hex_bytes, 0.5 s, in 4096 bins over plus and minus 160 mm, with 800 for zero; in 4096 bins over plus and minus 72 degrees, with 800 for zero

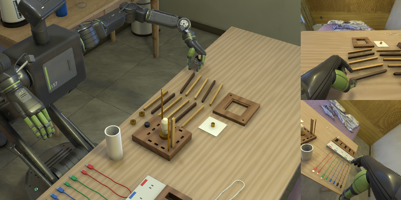R -377 820 881, 0 100 0, 80 0 -60, 96, tips 15 -12 123, 21 106 124, 4 106 125, -13 107 122, -28 104 102. L 183 1083 1545, -25 80 -54, -91 0 41, 12, tips 15 -28 125, 15 -66 126, 6 -43 74, -10 -41 65, -22 -40 59. Base. Camera 1128, -2 64 77, 100 3 0

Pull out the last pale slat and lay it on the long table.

800800800800800800000800800800800800800800800800800800800800800800BD67037AB7E8711825E01800800800800800800800800800800800800800800800800800800
